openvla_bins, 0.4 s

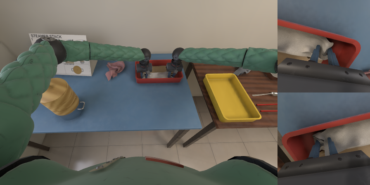R 256 -130 976, -4 57 82, -100 1 -5, 26. L 43 -125 973, 3 56 83, -100 5 0, 26. Base. Head 0 55. Camera 753, 0 -57 -82

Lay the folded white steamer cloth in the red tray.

135 128 128 127 128 128 92 121 128 126 128 128 128 90 128 128 128 128 128
